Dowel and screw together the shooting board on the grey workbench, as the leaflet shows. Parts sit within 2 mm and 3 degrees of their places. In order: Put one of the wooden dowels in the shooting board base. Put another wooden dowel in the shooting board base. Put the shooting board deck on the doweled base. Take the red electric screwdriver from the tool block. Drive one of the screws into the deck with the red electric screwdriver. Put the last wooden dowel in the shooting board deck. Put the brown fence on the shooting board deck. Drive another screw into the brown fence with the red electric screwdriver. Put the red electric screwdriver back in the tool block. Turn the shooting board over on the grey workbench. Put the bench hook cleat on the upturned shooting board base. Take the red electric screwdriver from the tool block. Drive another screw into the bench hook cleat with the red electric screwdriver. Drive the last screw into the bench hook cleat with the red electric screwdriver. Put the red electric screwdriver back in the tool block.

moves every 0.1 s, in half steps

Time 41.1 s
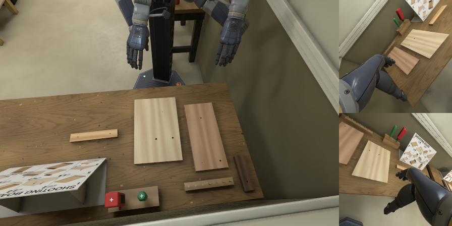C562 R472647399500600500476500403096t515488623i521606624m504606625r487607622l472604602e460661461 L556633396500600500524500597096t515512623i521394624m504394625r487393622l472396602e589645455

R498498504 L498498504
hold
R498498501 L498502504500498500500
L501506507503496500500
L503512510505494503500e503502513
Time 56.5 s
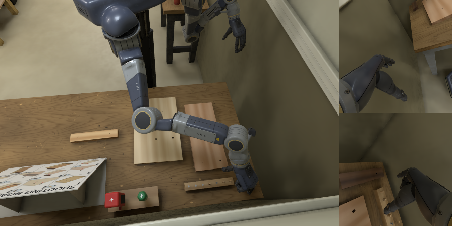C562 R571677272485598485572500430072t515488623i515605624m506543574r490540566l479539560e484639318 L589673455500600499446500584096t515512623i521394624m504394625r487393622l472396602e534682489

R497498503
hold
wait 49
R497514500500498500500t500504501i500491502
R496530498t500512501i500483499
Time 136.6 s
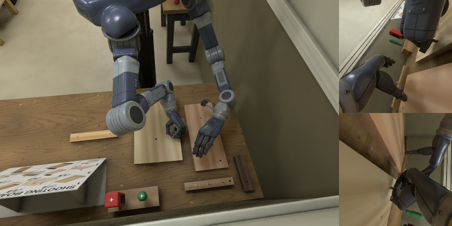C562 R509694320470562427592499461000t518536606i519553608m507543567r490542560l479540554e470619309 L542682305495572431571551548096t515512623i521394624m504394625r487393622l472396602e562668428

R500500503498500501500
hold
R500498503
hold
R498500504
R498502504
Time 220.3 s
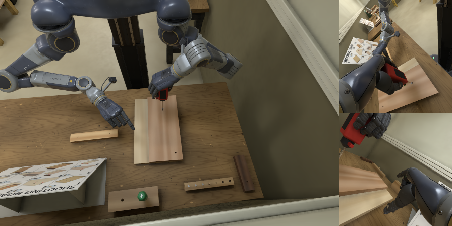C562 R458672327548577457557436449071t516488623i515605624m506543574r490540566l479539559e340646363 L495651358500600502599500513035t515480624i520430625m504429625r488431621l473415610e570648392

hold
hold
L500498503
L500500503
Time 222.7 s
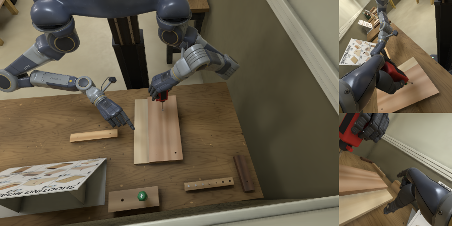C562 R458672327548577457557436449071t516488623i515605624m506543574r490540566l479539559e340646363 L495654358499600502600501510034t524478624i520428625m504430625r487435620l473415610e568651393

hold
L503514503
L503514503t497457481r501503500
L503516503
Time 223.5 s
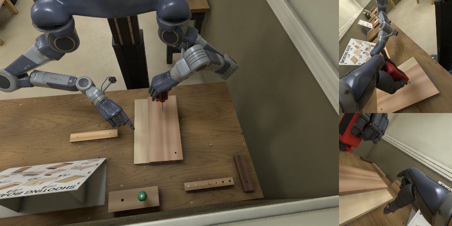C562 R458672327548577457557436449071t516488623i515605624m506543574r490540566l479539559e340646363 L495655358499600502599501510033t527478623i520428625m504432624r488437620l473415610e568652394

L503516503500504497500
hold
hold
L504516502r500503500
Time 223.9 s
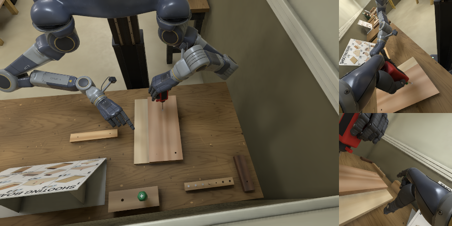C562 R458672327548577457557436449071t516488623i515605624m506543574r490540566l479539559e340646363 L495655358499600502600501509032t528477623i520428625m504432624r488438620l473415610e568653394

hold
hold
L504516502r500499500
hold
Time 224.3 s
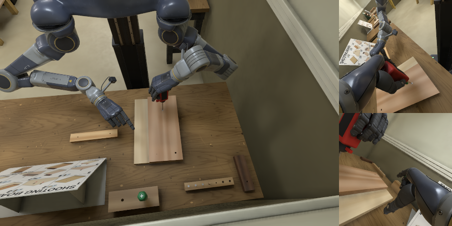C562 R458672327548577457557436449071t516488623i515605624m506543574r490540566l479539559e340646363 L495656358499600502600501510032t529477623i520428625m504432624r487439620l473415610e567653394

hold
L503516503500504497500t493458482r501502500
hold
hold
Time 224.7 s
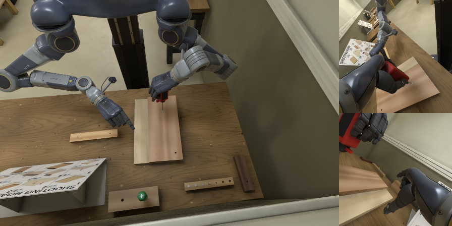C562 R458672327548577457557436449071t516488623i515605624m506543574r490540566l479539559e340646363 L495656358499600502600501509031t531476623i519427625m504433624r488440621l473415610e567653394

L504516502r500499500
L501498502500500500500r499497501
hold
Lt492459482r500502499
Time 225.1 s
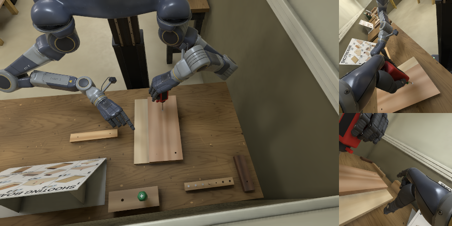C562 R458673327548577457557436449071t516488623i515605624m506543574r490540566l479539559e340646363 L495655358498600501599502511032t530476623i519427625m504432624r487437621l473415610e567653394

hold
hold
hold
hold
hold
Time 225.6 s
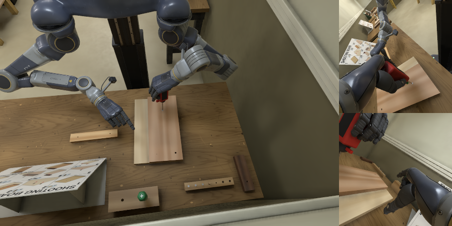C562 R458672327548577457557436449071t516488623i515605624m506543574r490540566l479539559e340645363 L495655358498600501599502510032t530476623i519427626m504432624r488439620l473415610e567653394

Lt494458482m501511496
hold
hold
hold
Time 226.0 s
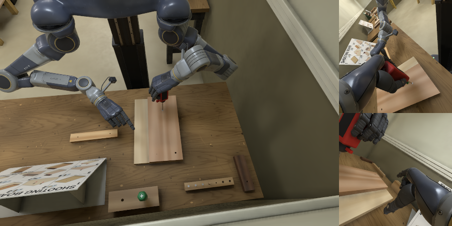C562 R458672327548577457557436449071t516488623i515605624m506543574r490540566l479539559e340646363 L495655358498600501599502510031t531476623i519427626m504433624r488439620l473415610e567653394

hold
Lr500500501
hold
hold
Lt494459482r500497501
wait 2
Lr500501499
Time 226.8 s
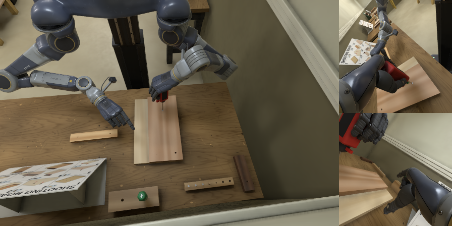C562 R458672327548577457557436449071t516488623i515605624m506543574r490540566l479539559e340646363 L495655358498600501599502510031t532476623i519427626m504433624r488436622l473415610e567653394

hold
hold
Lt494459482r500504499
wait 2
Lr500497501
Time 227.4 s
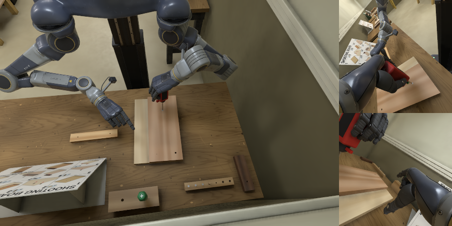C562 R458672327548577457557436449071t516488623i515605624m506543574r490540566l479539559e340646363 L495655358498600501599502510031t532476623i519427626m504433624r488440621l473415610e567653394

hold
hold
L500484503r500500499
L500468503
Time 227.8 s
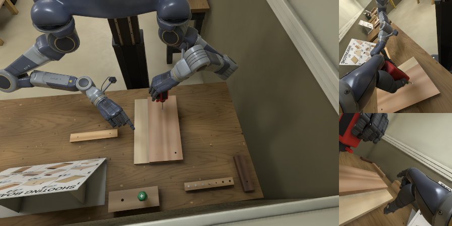C562 R458672327548577457557436449071t516488623i515605624m506543574r490540566l479539559e340646363 L495655358498600501599502510031t532476623i520427626m504433624r488437621l473415610e568652393

L500458503r500503499
L500454503m500512495r500504499
L498454501
L498460501t495459482r500501500
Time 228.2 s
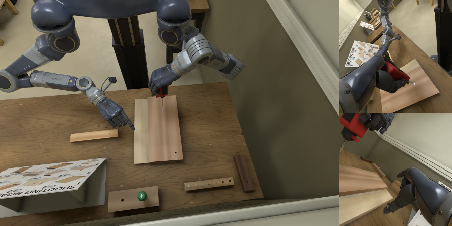C562 R458672327548577457557436449071t516488623i515605624m506543574r490540566l479539559e340646363 L495645358499600501600501510031t532476623i520427626m503433625r488440620l473415610e571644387

L498476501r500498501
hold
hold
hold
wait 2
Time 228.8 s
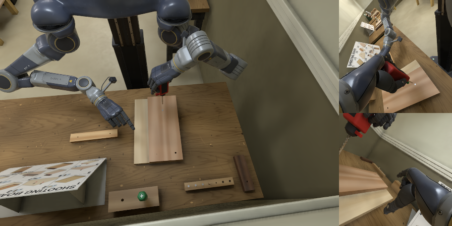C562 R458672327548577457557436449071t516488623i515605624m506543574r490540566l479539559e340646363 L495642358499600502600501509031t532476623i520427626m503433624r488438621l473415610e571642385

B500500502
B500502508
B501505519
B501508530
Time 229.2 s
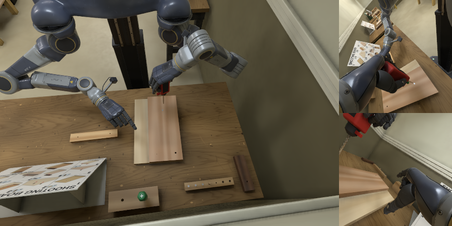C562 R461672327549577458558436450071t516488623i515605624m506543574r490540566l479539559e342646360 L497642359499600502599501512031t532476623i520427626m503433624r488438621l473415610e573642388

B501510540
Lt496459482 B501512550
B501514558
B502516565
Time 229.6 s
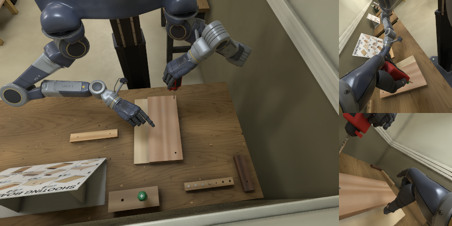C562 R480673330555577466565436460071t516488623i515605624m506543574r490540566l479539559e357646345 L511642367498600501596501527031t532476623i520427626m503433624r488438621l473415610e581642407

B502517570
B501518574
B501519577
B502519578
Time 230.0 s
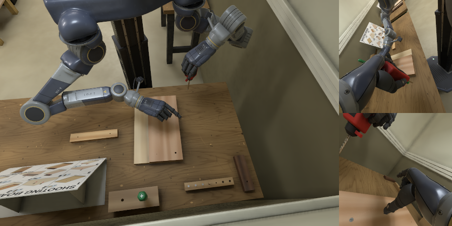C562 R507673339561577479573436475071t516488623i515605624m506543574r490540566l479539559e384646327 L528642382498600501588501548031t532476623i520427626m503433624r488438621l473415610e588642438

B502518577
B501518574
B501517570
B501515564
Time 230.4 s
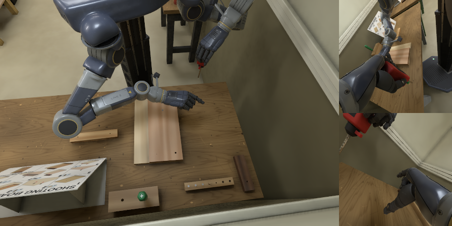C562 R529673353564577492576436490071t516488623i515605624m506543574r490540566l479539559e414646314 L541642400498600501576501565031t532476623i520427626m503433624r488438621l473415610e588642469

B501514557
B501512548
B501509539
Lt497459482m501512495 B501507529
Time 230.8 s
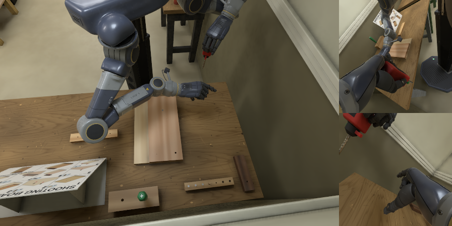C562 R544672368564577502577436503071t516488623i515605624m506543574r490540566l479539559e435646310 L548642416498600500565502576031t532476623i520427626m503433624r488438621l473415610e583642490

B501504518
hold
hold
hold
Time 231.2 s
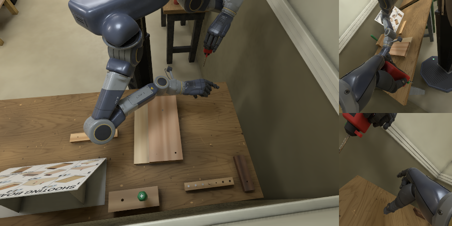C562 R547672371564577505576436507071t516488623i515605624m506543574r490540566l479539559e440646310 L550642420498600500561501579031t533476623i520427626m504433624r488438621l473415610e582642494

hold
hold
hold
hold
